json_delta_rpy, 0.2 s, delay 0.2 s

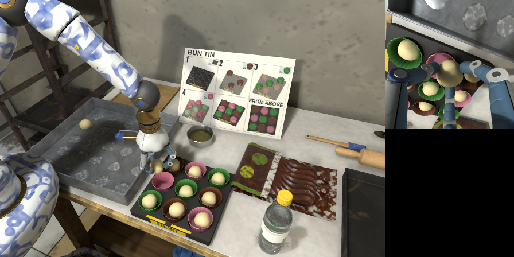R 372 -287 94, 0 0 -100, 100 -8 0, 36, tips 0 -26 146, 22 13 146, -23 14 147. Base. Camera -77 -647 706, 68 35 -64, 44 -90 -3

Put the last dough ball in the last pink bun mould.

{"arm": {"position": {"x": -0.4, "y": -2.3, "z": -14.8}, "grip": 0.24}}
